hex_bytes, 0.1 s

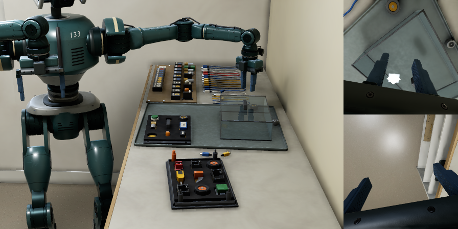R -397 503 1431, 0 100 0, 97 0 23, 110. L 315 639 1921, 0 100 -1, 59 -1 -81, 42. Base. Camera 772, 0 37 93, 100 0 0

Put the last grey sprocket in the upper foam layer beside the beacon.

80080080080080080000090179683D8077F97D19E7800800800
